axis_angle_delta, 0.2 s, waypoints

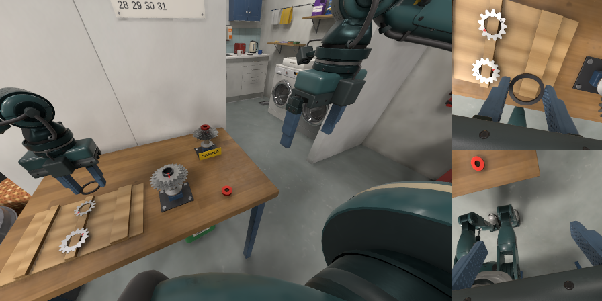R 279 -309 299, 0 0 -100, 0 -100 0, 110. L 487 178 155, 0 0 -100, 0 -100 0, 44. Base. Camera 107 -37 467, 71 -33 -62, -42 -91 0

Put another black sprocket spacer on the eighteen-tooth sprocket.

right position: 0.0 0.0 0.0
left position: 0.0 -5.3 0.5; rotation: -0.94 -0.28 -0.19 0.2; gripper: 3.9
base: 0.0 0.0 0.0
